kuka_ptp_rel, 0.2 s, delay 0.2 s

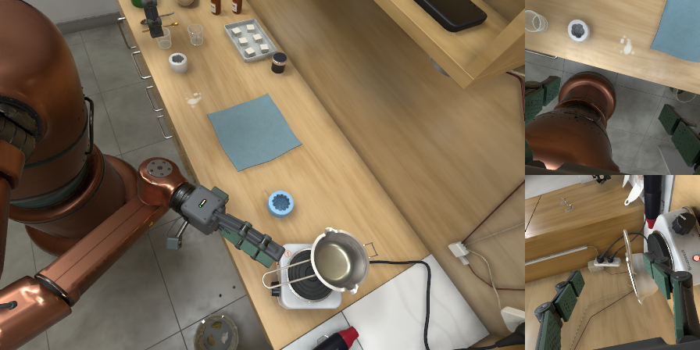R joints -56 91 52 136 -3 -92 23, 527 -677 918, 51 -86 -4, -2 3 -100, 91. L joints 135 31 -48 93 121 -115 106, 501 -100 1030, 0 0 -100, 0 -100 0, 138. Torso joints 105. Camera 427 -725 1438, 28 35 -89, 89 -45 10

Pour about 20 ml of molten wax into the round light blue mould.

R: PTP_REL {A1 3.56, A2 -1.56, A3 -3.90, A4 -2.43, A5 -2.98, A6 3.77, A7 -0.01}
R: GRIP(45.2)
L: PTP_REL {A1 0.08, A2 -0.01, A3 0.02, A4 -0.04, A5 0.04, A6 -0.04, A7 0.03}
